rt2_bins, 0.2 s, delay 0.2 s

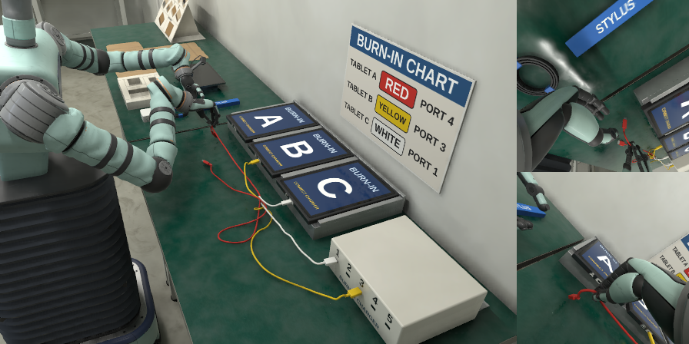R 522 50 76, 30 1 -95, 95 3 30, 0, tips 11 36 105, 14 44 106, 4 42 106. L 528 203 82, 23 -97 -8, 14 -5 99, 25, tips 13 -20 104, 18 -58 105, 3 -58 105. Base. Camera 238 -1113 720, 29 76 -58, 94 -35 0

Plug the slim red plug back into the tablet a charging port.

0 126 127 135 127 144 127 255 128 128 128 128 128 128 128 128 128 126 113 127 125 145 126 173 128 128 128 128 128 128 128 128 128 128 128 128
